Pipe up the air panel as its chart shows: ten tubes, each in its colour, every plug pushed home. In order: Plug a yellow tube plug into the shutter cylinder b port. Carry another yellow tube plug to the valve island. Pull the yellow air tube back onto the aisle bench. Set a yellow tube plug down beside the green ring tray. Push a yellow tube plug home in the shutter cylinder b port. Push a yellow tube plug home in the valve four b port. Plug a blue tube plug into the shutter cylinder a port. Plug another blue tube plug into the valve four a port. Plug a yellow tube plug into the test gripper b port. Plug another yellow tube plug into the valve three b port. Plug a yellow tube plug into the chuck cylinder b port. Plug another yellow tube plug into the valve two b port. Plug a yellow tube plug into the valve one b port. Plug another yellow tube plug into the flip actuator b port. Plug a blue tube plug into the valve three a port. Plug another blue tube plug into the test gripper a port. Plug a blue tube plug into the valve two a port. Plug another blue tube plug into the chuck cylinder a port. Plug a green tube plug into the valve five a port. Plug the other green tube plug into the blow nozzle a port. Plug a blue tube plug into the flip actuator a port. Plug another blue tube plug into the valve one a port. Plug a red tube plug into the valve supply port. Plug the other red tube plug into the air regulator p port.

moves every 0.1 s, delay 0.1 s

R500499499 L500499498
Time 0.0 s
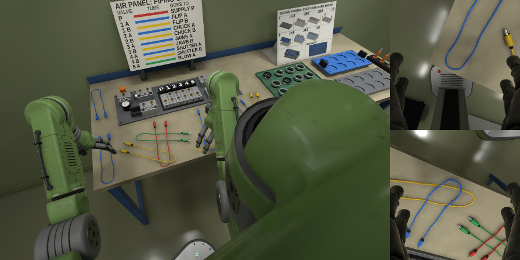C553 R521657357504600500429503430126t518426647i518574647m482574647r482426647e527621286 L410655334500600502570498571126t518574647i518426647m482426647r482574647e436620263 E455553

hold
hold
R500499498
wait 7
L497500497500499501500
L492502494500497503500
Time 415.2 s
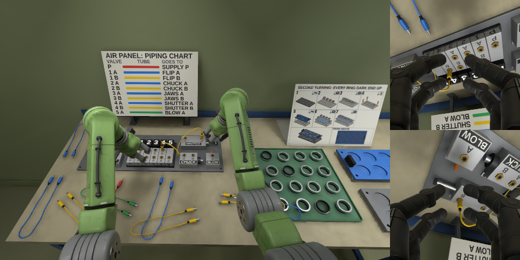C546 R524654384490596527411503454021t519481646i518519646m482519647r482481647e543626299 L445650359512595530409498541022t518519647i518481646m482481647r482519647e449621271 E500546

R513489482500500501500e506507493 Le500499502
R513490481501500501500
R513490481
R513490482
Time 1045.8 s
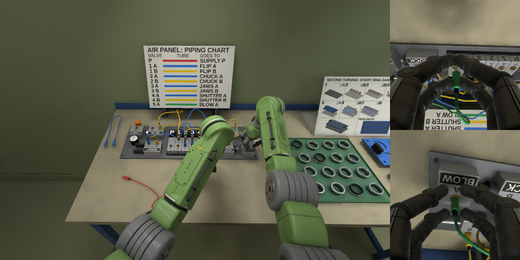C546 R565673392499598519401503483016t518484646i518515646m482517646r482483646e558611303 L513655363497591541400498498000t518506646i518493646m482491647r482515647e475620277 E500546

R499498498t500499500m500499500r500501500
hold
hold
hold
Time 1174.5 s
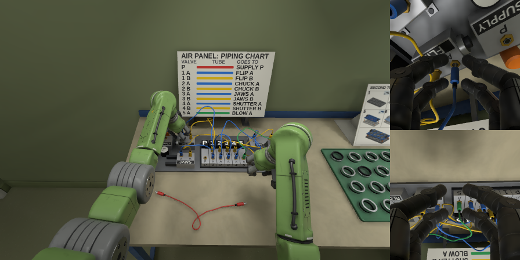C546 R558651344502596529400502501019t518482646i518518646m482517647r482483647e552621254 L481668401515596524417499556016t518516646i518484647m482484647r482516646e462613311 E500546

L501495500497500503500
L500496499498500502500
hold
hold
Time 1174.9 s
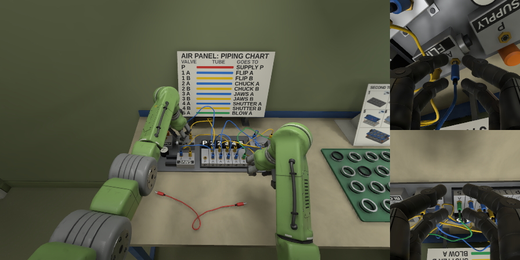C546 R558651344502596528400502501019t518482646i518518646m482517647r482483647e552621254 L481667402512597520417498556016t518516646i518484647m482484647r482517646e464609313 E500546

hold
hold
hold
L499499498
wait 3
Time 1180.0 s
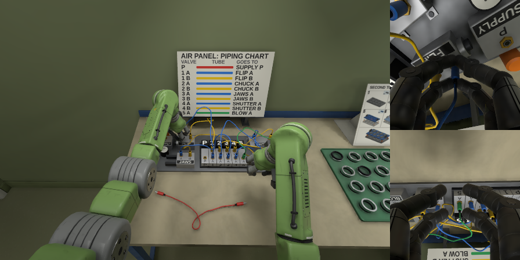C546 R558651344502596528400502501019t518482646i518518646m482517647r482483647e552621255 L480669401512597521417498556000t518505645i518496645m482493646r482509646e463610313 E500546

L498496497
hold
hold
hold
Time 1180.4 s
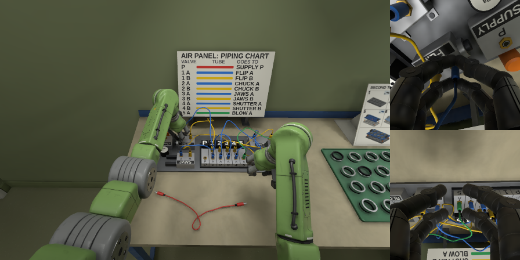C546 R558651344502596528400502501019t518482646i518518646m482517647r482483647e552621254 L480669400512597520417499556000t518505645i518496645m482493646r482509646e463610312 E500546

hold
hold
hold
hold
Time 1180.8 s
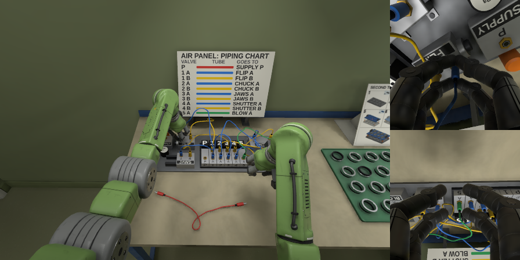C546 R558651344502596528400502501019t518482646i518518646m482517647r482483647e552621254 L480669400512597520417499556000t518505645i518496645m482493646r482509646e463610312 E500546

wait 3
L498499498i500533477m500536475
Lt500485491i500524485m500526483r500474484
Lt500500498i500504496m500506495r500493495
Lt500511501i500489501m500491500r500507500
Lt500511502i500487502m500489501r500509501
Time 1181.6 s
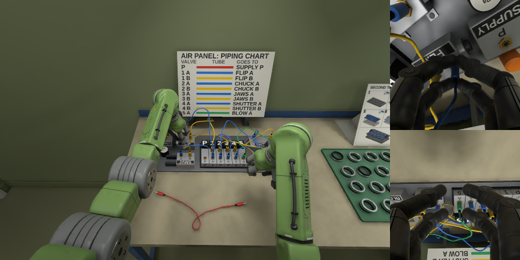C546 R558651344502596528400502501019t518482646i518518646m482517647r482483647e552621254 L480669400512597520417498556000t518507645i518495645m482492646r482509645e463610312 E500546

Lt500509502m500489501r500510502
L500499498i500494501m500494501r500505501
Lm500498500
Lm500501500
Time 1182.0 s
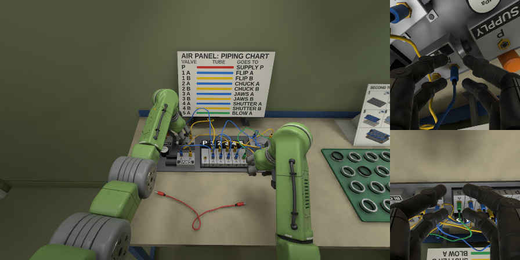C546 R558651344502596529400502501019t518482646i518518646m482517647r482483647e552621254 L480669401512597520417498556018t518517647i518483647m482481647r482518647e463610313 E500546

hold
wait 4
L497496496
L495492492
L493486488500499500500
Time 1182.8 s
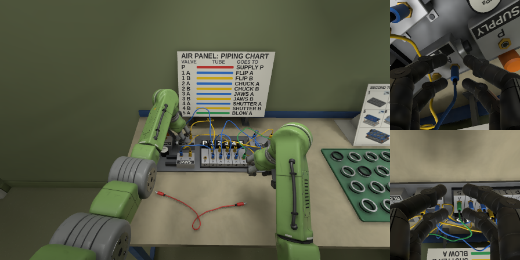C546 R558651344502596528400502501019t518482646i518518646m482517647r482483647e552621254 L480668400512597520417498556019t518518647i518483647m482483647r482518647e463611312 E500546

L491483485
L489480484
L489480483t500501500i500499500m500499500
L488480484500500499500
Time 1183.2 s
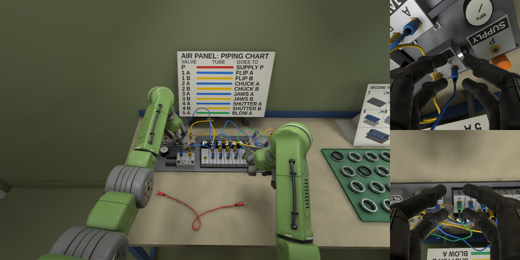C546 R558651344502596528400502501019t518482646i518518646m482517647r482483647e552621254 L477662395511597521417498555019t518518647i518483647m482483647r482518647e461614308 E500546

L487481484501500499500
L486481485
L486482485
L484482485500500499500e492503495
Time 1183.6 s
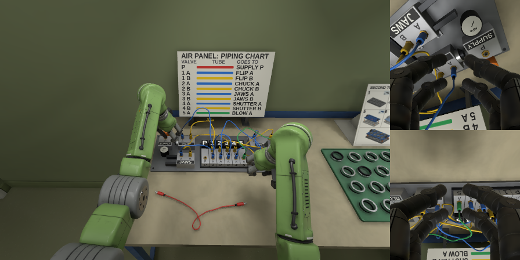C546 R558651344502596528400502501019t518482646i518518646m482517647r482483647e552621254 L471654389512597522417498555021t518518647i518482647m482482647r482518647e458616302 E500546

L482482486
L481483486
L480483487500500499500
L480487486
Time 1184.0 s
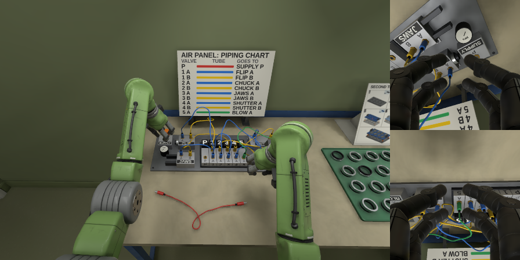C546 R558650344502596528400502501019t518482646i518518646m482517647r482483647e552621255 L464646383513597523417498555021t518519647i518482647m482482647r482518647e455616299 E500546

L479489485501500500500
L479492484
L478495483500501500500
L478499483500501499500
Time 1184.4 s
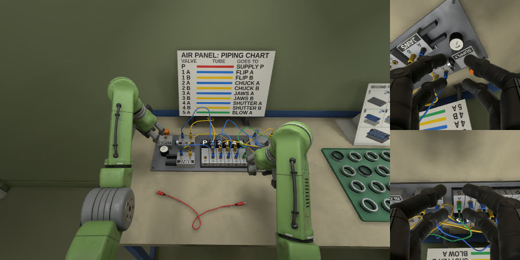C546 R558650344502596528400502501019t518482646i518518646m482517647r482483647e552621255 L456642377514596524417498555021t518519647i518482647m482482647r482518647e451617295 E500546

L478501483500501499500
L478502484
L477503484500502500500
L478504484500503500500
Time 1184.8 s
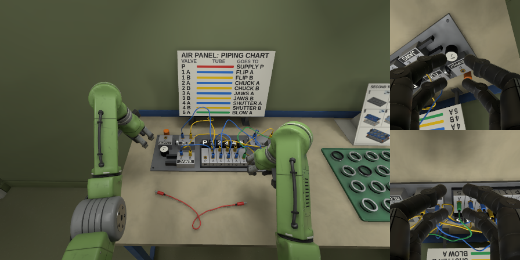C546 R558650344502596528400502501019t518482646i518518646m482517647r482483647e552621255 L446642370515596525417498556021t518519647i518482647m482482647r482518647e446619288 E500546

L478505484500503500500
L479507485500502500500
L480507486500502500500
L481508486500503500500
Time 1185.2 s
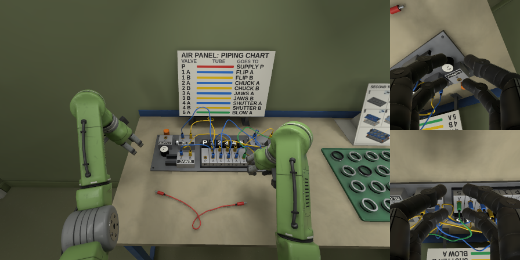C546 R558650344502596528400502501019t518482646i518518646m482517647r482483647e552621255 L438644365516596525419498559021t518519647i518482647m482482647r482518647e443621284 E500546

L483509487500503500500
L487508490
L491506493499501500500
L496503496
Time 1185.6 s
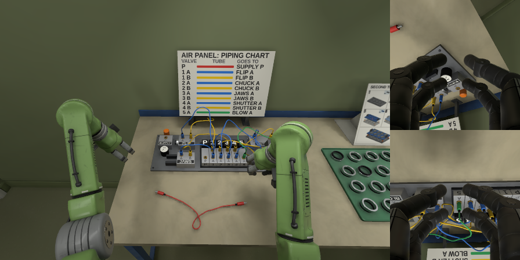C546 R558650344502596528400502501019t518482646i518518646m482517647r482483647e552621255 L430648360517596524422498562021t518519647i518482647m482482647r482518647e441624280 E500546

hold
hold
L500499499
B499500500
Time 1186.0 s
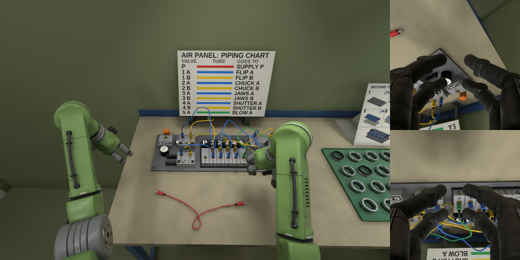C546 R558650344502596528400502501019t518482646i518518646m482517647r482483647e552621255 L429649359517596523422499562021t518519647i518482647m482482647r482518647e441624280 E500546

B492497500
B482492500
L502498496501500500500 B475489500
B479491500
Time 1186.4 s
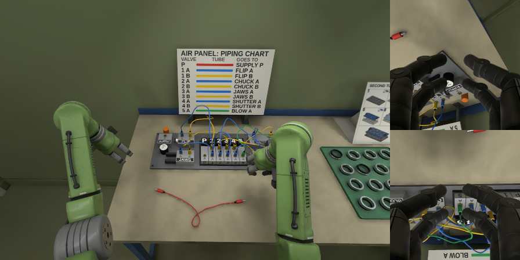C546 R559650343503596528400503501019t518482646i518518646m482517647r482483647e553621254 L430650358518596523422500562021t518519647i518482647m482482647r482518647e441624279 E500546

L503496495
hold
hold
hold
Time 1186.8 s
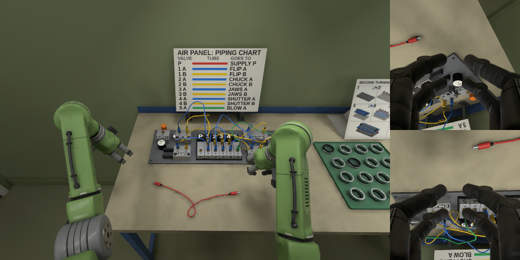C545 R558650345502596529400502501019t518482646i518518646m482517647r482483647e551621258 L429648361517595524422498562021t518519647i518482647m482482647r482518647e439624283 E500546

hold
hold
hold
hold
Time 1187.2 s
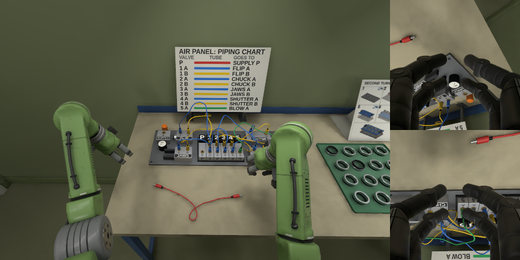C546 R558650343503596528400502501019t518482646i518518646m482517647r482483647e553621254 L429649359517596524422499562021t518519647i518482647m482482647r482518647e441624279 E500546

hold
hold
R494501503500501500500t500501500
R488500503500503501500e498503504
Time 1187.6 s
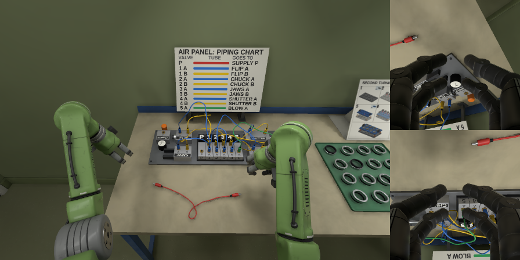C546 R558650344502596528400502501019t518482646i518518646m482517647r482483647e552621255 L429649360517596524422499562021t518519647i518482647m482482647r482518647e441624280 E500546

R482499503501505502500
R477499505501506504500
R474500507501506505500
R473502509502507505500
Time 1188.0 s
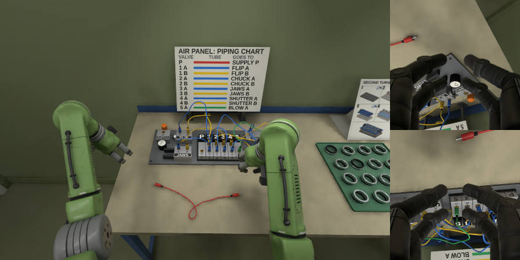C546 R550649347501596529400498508018t518483646i518518646m482517647r482483647e551621257 L429648359517596524422499562021t518519647i518482647m482482647r482518647e441624280 E500546

R472503509502508505500
R472502508502508505500
R472502507502508506500
R473502507502508507500
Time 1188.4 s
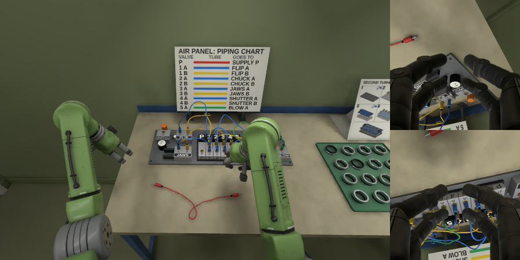C546 R538651351498595531402492519018t518483646i518518646m482517647r482483647e549621259 L429649359517596524422499562021t518519647i518482647m482482647r482518647e441624280 E500546

R473502507502508507500
R472502506502508507500
R471503506502508508500
R472503505502509508500
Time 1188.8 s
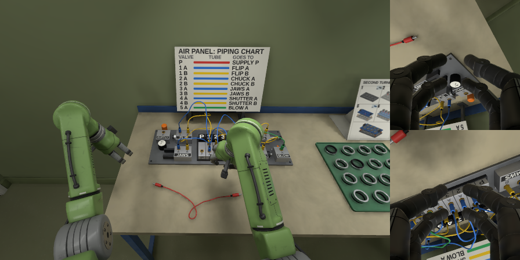C546 R525652354493594534407482531018t518483646i518518646m482517647r482483647e547621261 L429648359517596524422499562021t518519647i518482647m482482647r482518647e441624280 E500546

R472503504501509509500
R472503503501509510500
R472504502501510510500
R472504500501510511500
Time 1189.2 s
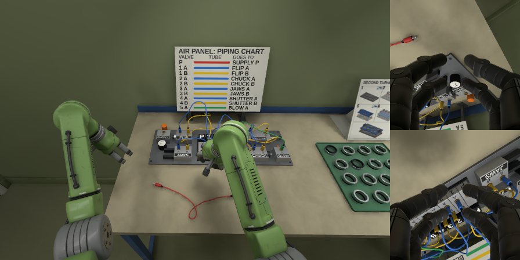C546 R512654357485592537416468545018t518483646i518518646m482517647r482483647e545621262 L429648359517596524422499562021t518519647i518482647m482482647r482518647e441624280 E500546

R472504499500510512500
R472504499500511513500
R472505499500511513500
R472506498499510513500
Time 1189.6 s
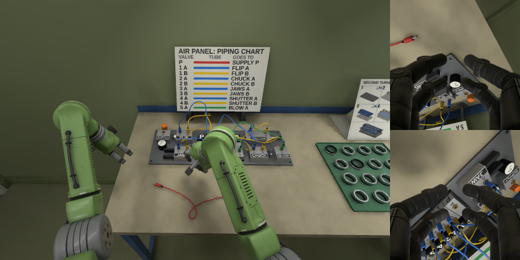C546 R501655357477589540429457555018t518483646i518518646m482517647r482483647e544622262 L429648359517596524422499562021t518519647i518482647m482482647r482518647e441624280 E500546

R473506498498509514500
R474506498498509515500
R476506498497509515500
R477506498497509515500
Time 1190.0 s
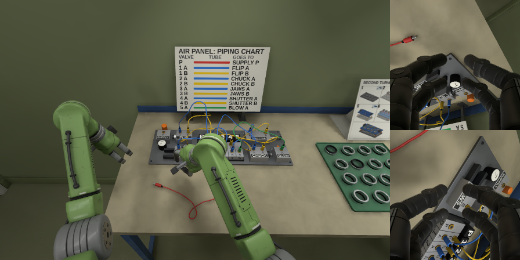C546 R489658357465584541447446566018t518483646i518518646m482517647r482483647e543624261 L429648359517596524422499562021t518519647i518482647m482482647r482518647e441624280 E500546

R478506499496508515500
R478506499495508515500i500499500
R480506499495508514500
R482507498495508514500
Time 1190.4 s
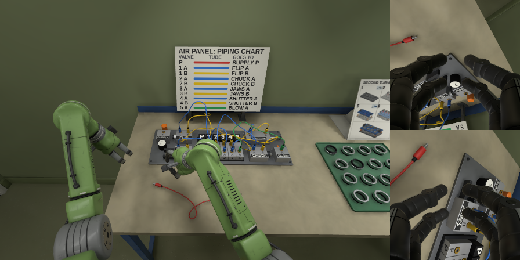C546 R478660357453578541468442575018t518483646i518517646m482517647r482483647e542626261 L429648359517596524422499562021t518519647i518482647m482482647r482518647e441624280 E500546

R483506498494507515500
R485506499493506515500
R487506500493506515500
R489507499493506514500
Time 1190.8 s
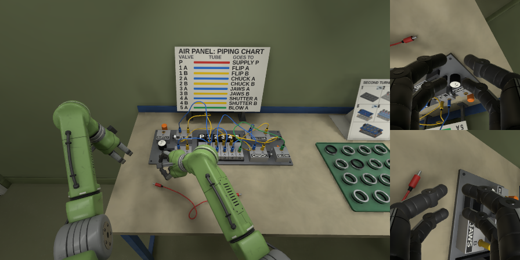C546 R471663357442572539488445583017t518483646i518517646m482517647r482483647e542627261 L429648359517596524422499562021t518519647i518482647m482482647r482518647e441624280 E500546

R492508498492506514500
R494508498492506514500
R495508498491505514500
R495508496491505514500
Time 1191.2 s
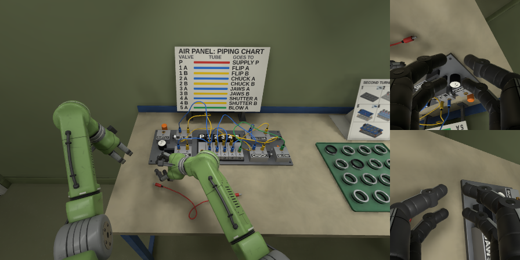C546 R467666357432563537506455589017t518483646i518517646m482517647r482483647e542629261 L429648359517596524422499562021t518519647i518482647m482482647r482518647e441624280 E500546

R496508495491505514500
R497509494491504514500
R497509493490503514500
R497510491490503513500
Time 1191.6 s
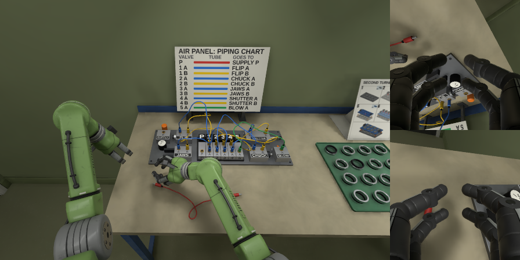C546 R465669355422553533519470593017t518483646i518517646m482517647r482483647e543631261 L429648359517596524422499562021t518519647i518482647m482482647r482518647e441624280 E500546

R498510491490503513500
R499511490490503513500
R499509490490502513500
R499509490491502512500
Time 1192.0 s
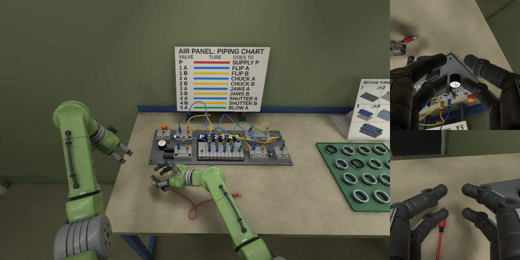C546 R463673352415543530527489596017t518483646i518517646m482517647r482483647e544634260 L429648359517596524422499562021t518519647i518482647m482482647r482518647e441624280 E500546

R500507493493501509500
R501506495495501506500
hold
R501501498499500501500
